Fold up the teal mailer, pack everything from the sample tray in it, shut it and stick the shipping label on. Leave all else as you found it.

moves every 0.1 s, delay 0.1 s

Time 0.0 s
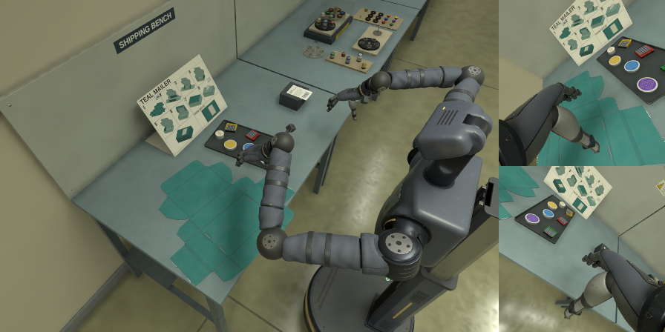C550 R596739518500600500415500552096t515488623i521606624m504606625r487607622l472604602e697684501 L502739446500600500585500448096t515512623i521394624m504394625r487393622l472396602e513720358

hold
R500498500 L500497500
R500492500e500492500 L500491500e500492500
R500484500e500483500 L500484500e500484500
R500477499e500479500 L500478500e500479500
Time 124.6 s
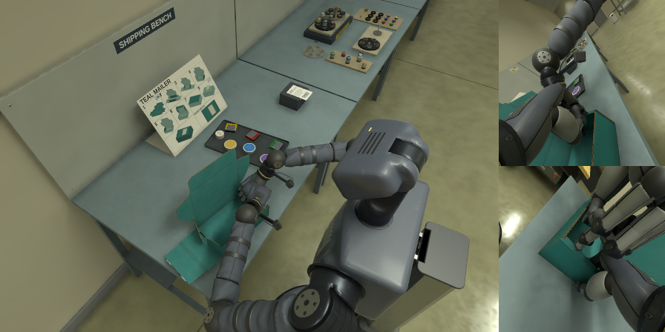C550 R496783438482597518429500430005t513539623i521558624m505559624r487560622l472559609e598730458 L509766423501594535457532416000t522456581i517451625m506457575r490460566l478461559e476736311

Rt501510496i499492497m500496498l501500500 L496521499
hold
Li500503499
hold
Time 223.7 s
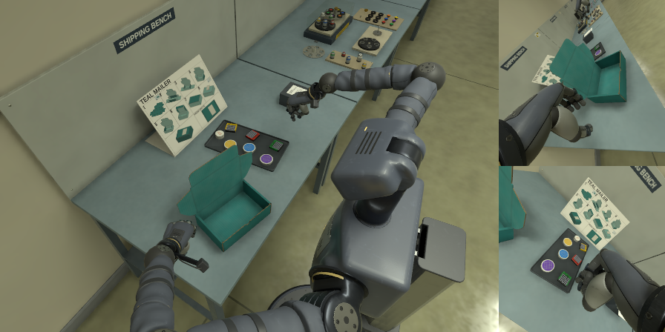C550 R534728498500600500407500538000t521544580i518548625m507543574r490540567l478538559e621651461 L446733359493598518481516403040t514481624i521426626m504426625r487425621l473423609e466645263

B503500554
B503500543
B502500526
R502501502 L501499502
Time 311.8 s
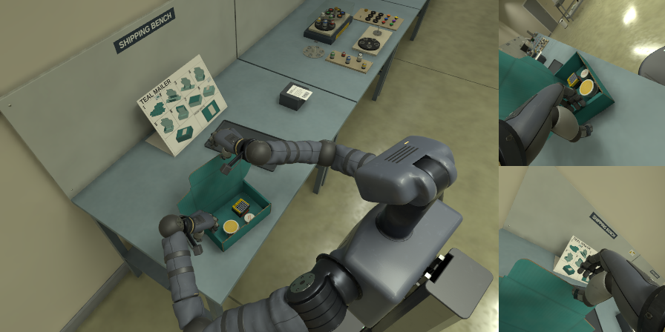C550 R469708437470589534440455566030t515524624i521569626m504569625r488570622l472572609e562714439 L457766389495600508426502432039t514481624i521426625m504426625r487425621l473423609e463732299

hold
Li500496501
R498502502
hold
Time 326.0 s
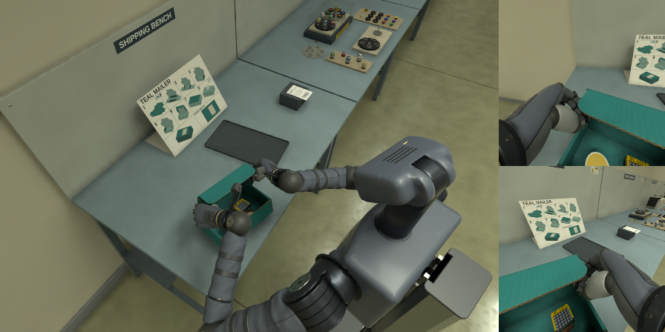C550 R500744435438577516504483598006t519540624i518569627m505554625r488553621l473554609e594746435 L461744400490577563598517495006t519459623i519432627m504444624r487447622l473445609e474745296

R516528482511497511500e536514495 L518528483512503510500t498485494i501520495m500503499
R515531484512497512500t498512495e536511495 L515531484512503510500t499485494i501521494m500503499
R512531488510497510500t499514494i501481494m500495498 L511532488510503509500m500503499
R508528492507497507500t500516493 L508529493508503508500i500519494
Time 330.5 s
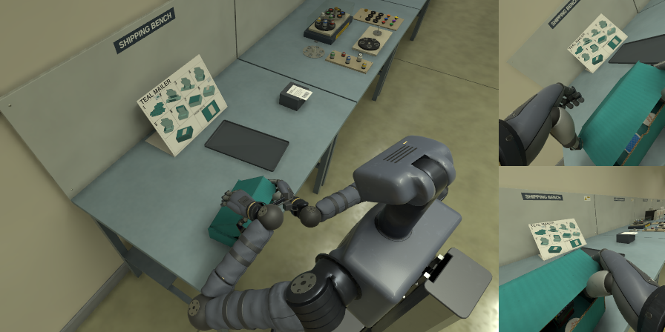C550 R509759430423558527507464593002t517545622i520571627m504552624r488552621l473554609e614752432 L486740400478595520562530427065t488497619i521416625m504416625r487415622l473413610e465735315

Rt499508497i501481496 Lt545481502
Rt499512495i500479495m500497499 L505501508t544479501
Rt500514494i500477495 Lt544478501
L502501504503497497500t544477500
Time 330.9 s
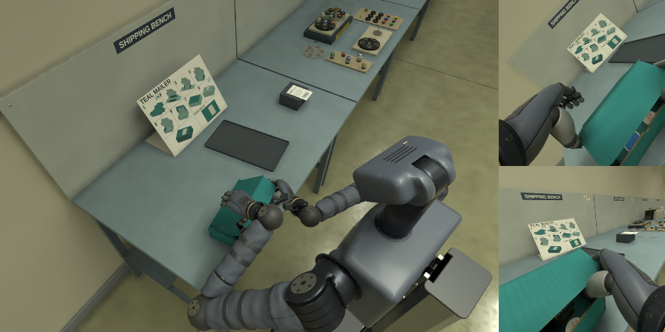C550 R509759431423558527507465593001t518546622i519572627m504552624r488552621l473554609e614752432 L486740400478595520562530427062t490493620i521416625m504416625r487415622l473413610e465735315

Rt500512495i501478495 L497500498502497495500t543477500
Rt499510495 L495500492501497494500t542476499
Rt499509496i501479495m501498499 L495499488500497494500t540477497
Rt499507497i501480496 L496495488499497494500t535479497
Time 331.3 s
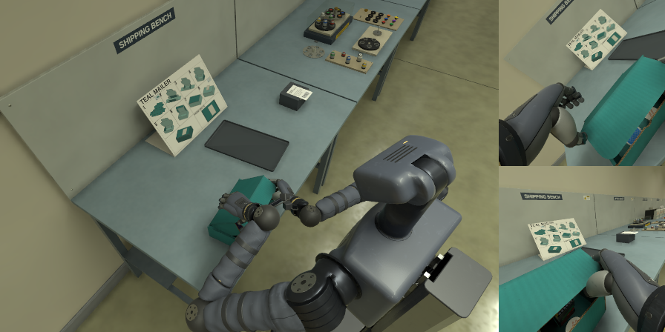C550 R509759430423558527507465593000t518546622i519572627m504551624r488552621l473554609e614752432 L484740395482597516563524426056t505487622i521416625m504416625r487415622l473413610e464733310

Rt498507497i501481496 L498491491499498494500t531483496
Rm500499500 L500487495499498494500t527486496
Rt498507497 L501485498499497495500t523489497
Rt498506497 L502487500499497496500t520492497
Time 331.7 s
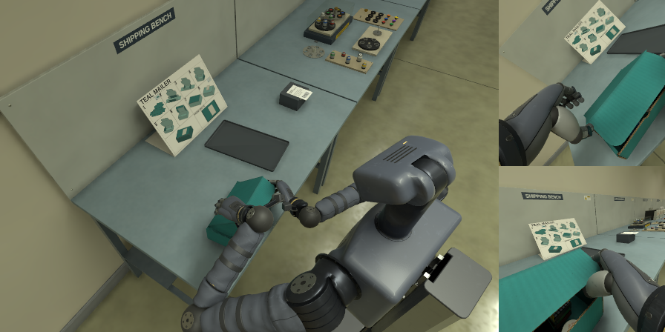C550 R509759429423558527507465593000t518546622i520570627m504551624r488552621l473554609e613752431 L482736390488599511564516425050t520481623i521416625m504416625r487415622l473413610e462731310

Rt498505498i501484497 Lt517494498
Ri500485497 Lt516496498
Ri500486497m500501500 Lt514497499
Rt498504499i500487497 Lt513498499
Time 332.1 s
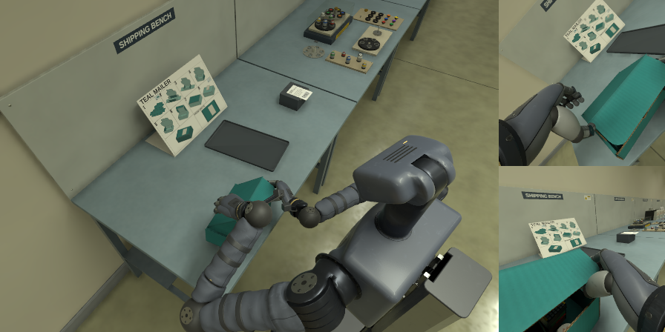C550 R508760429424558527506465593000t518545622i520568627m504551624r488552621l473554609e613752431 L483733390490599509565513425052t521483624i521416625m504416625r487415622l473413610e461730312

Rt499503499i500488497 Lt512498499
L501500503t511497499
Rt499502499i501489498 Lt510497499
R498499496t499503499 L498502498501498498500t509497500
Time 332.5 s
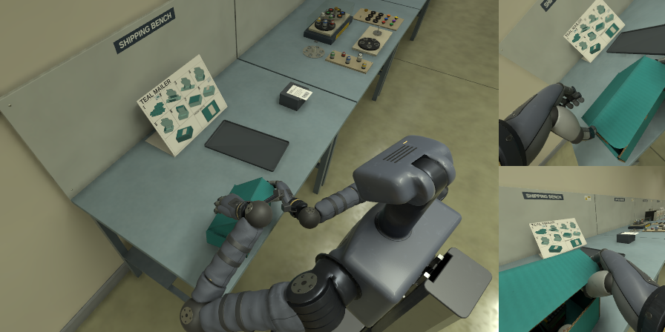C550 R508760429424558528506464593000t518545622i520568627m504552624r488552621l473554609e613752431 L483733390490599509565513425057t520488624i521416625m504416625r487415622l473413610e461730312

Rt499504499m500499500 L495505492499498496500t509497500
Rt499501500i500496499 L492509486497498496500t492503501
Rt499499500m500499500 L491510485497499497500t487505500
Ri500497499 L492510486497499497500t489505500
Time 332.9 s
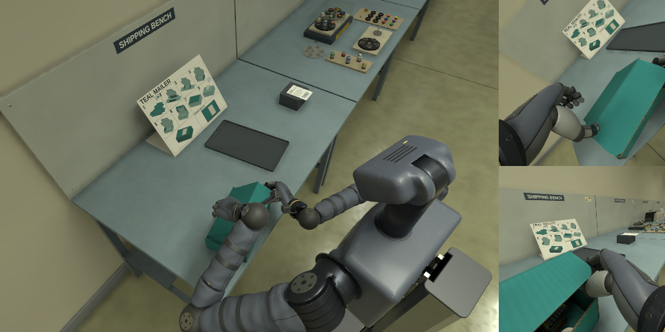C550 R508759428424558528506463593000t518544623i521562626m504553625r488552621l473554609e612753431 L481736386494600506567508426056t524487625i521416625m504416625r487415622l473413610e461730305

Rt499499500 L493510486497499497500t494503500e498495477
Rt499499500i500498499 L493510486497500497500e499494477
L493509486497500497500
Rt499501500 L491510482497500497500
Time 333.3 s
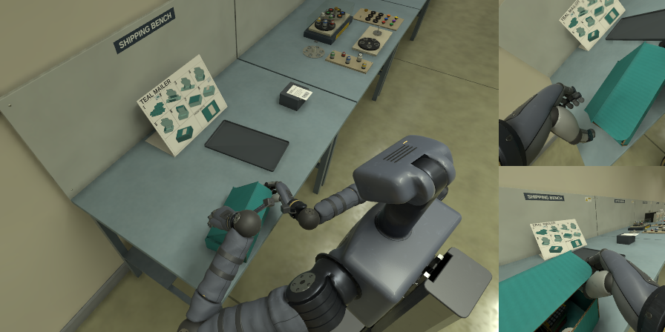C550 R508759428424558528506463593001t518541623i521562626m504553625r488552621l473554609e612753431 L478740379499600501567502426060t515491625i521416625m504416625r487415622l473413610e461728295

Rt499502500 L490510479497500497500
Rt500503499 L493507484498500498500
hold
Rt500501499
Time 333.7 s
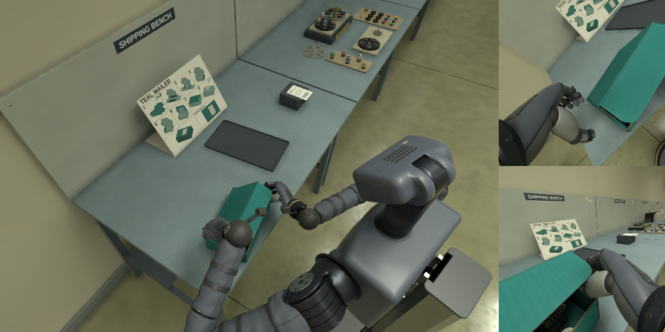C550 R508759428424558528506463593000t518542623i521562626m504553625r488552621l473554609e612753431 L474744372502600498567497426060t515491625i521416625m504416625r487415622l473413610e462725286

hold
Rt500502499m500499499 L500500500
Rt500504499i499497499
Rt500506498i499496499m500498499
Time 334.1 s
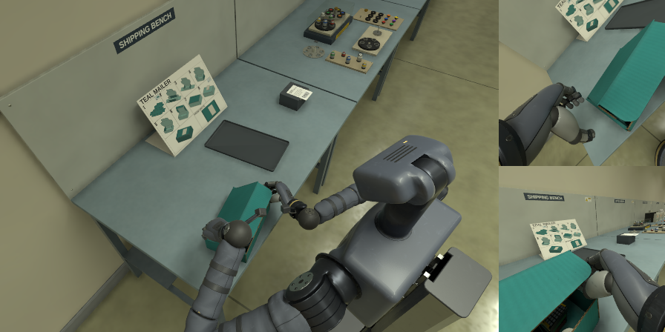C550 R508759428424558528506463593000t518542623i521562625m504553625r488552621l473554609e612753431 L475744372502600498567497426060t515491625i521416625m504416625r487415622l473413610e462725286

L499500499
hold
Rt500504499
hold
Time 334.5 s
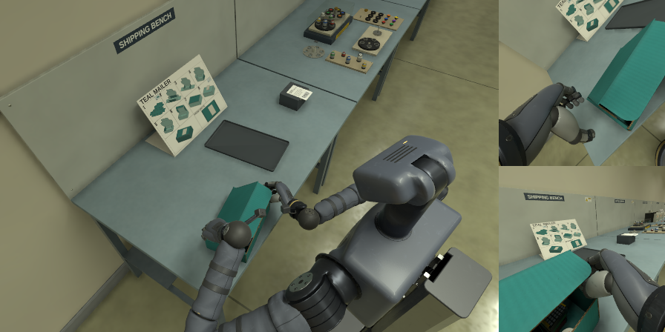C550 R508759428424558529506463593000t518544623i521562625m504553624r488552621l473554609e612753431 L474744372502600498567497426060t515491625i521416625m504416625r487415622l473413610e462725285

Rt500503499
Rt500502499 L497503499t500494500i500507500m500506500r500506500l500506500
Rt499501500i500497500 L488511497t500489500i500512500m500512500r500512500l500511500
Rt499501500 L479522495t500489500i501512500m500512500r500512500l499510499
Rt499501500 L474533492t500490500i501512500m500512500r500512500l499509499
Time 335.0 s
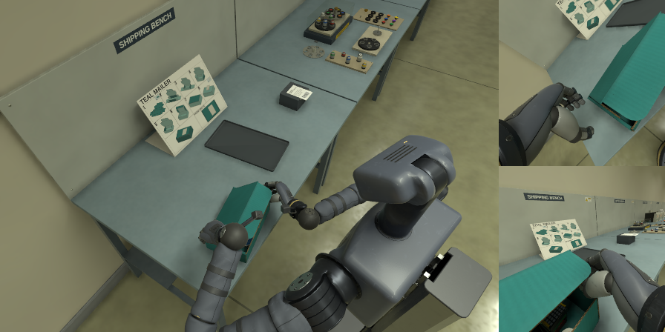C550 R508759428424558528506463593000t518543623i521562626m504552624r488552621l473554609e612753431 L469749371502600497567497426040t515482625i521426625m504427625r487426622l473424609e463724280

Rt499500500m500499500 L477539490502499503500t500490500i500512500m500512500r500513500l500511500
L490541490506496511500t500489500i500511500m500511500r500511500l500512500
Rt498499500i500498499m501500500 L504540490510494517500t500489500i500505500m500505500l500505500
Rt498499500 L520531489511494520500t500495500i500503500m500503500l500504500
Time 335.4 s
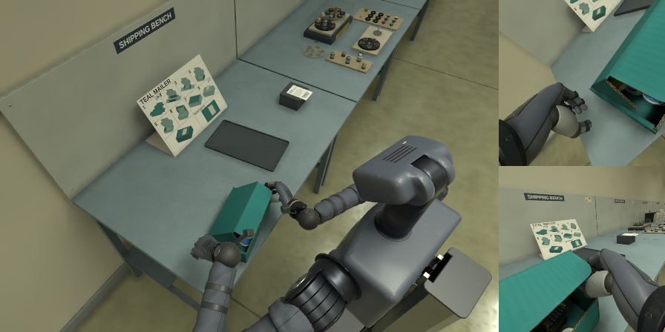C550 R508759428424558528506463593000t518542623i521561626m504552625r488552621l473554609e612753431 L463766367488599505570512430015t515469625i521439625m504439625r487439622l472436609e470725268

Rt498499500m500501500 L532521489511494520500t500498499m500501500
Rt499499500 L537515490511494519500t501492497i500506498m500503499
L540510491511494519500t500499500i500501500m500501500e539534494
Rt499501500i500497499 L542506491511493519500e538531499
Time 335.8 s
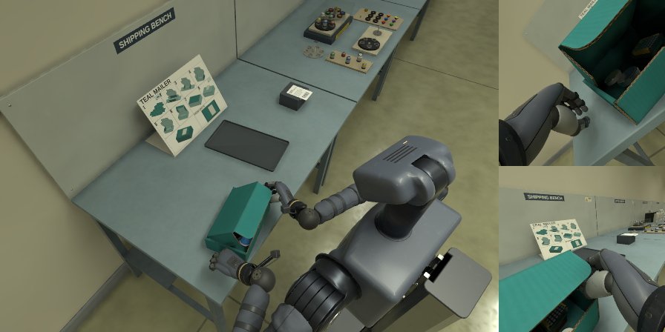C550 R508759428424558528506463593002t517540624i521561626m504553625r488552621l473554609e612753431 L477773363459589519568543440005t516463623i521443624m504442625r487440622l473438609e485739263

Rt499502499 L545504494510494518500e541531503
L550505498509495515500m500499500e546532507
Ri500497499 L548506510506496510500e544533517
Rt499501500 L539505528503498505500e538533531
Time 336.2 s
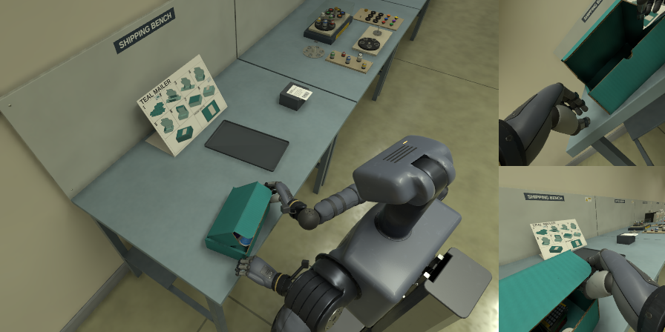C550 R508759428424558528506463593001t516541623i521561625m504553625r488552621l473554609e612753431 L497775363439575526560564452010t515466625i521441625m504441625r487440622l473438609e504752266

L527505538e530529537
Rt500502500 L518505538e522522536
L506503529e510513527
L492501516
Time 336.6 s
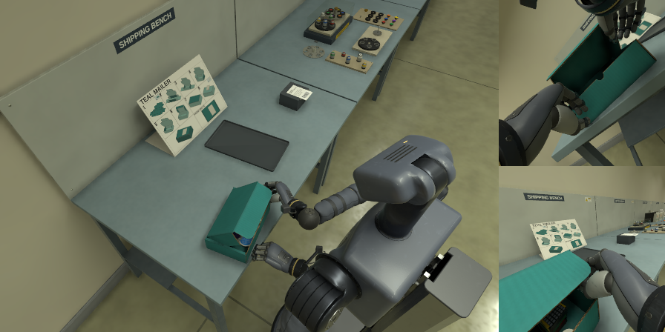C550 R508759428424558528506463593001t516541624i521561625m504553625r488552621l473554609e612752431 L506777378438574526559566453010t515466625i521441625m504440625r487440622l473438609e514762281

L484500507500503499500
L483500502500506500500
L484499501500508500500
L485499501500509500500
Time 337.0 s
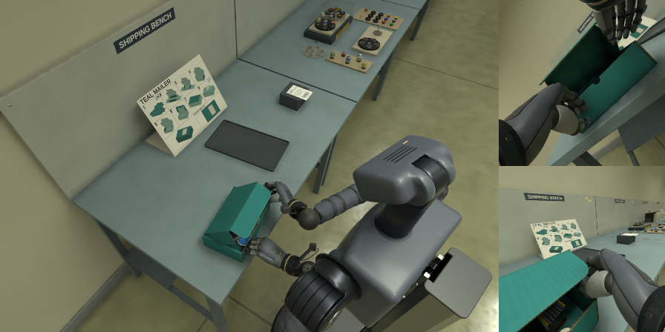C550 R508759428424558528506463593001t517541624i521561625m504553625r488552621l473554609e612753431 L499777380440574530555565448010t515466625i521441625m504441625r487440622l473438609e507760279

Rt499501500 L485500502500509500500
Rt498500500i500498500 L484500503501509500500
L484500503501508499500
L485500503500508499500
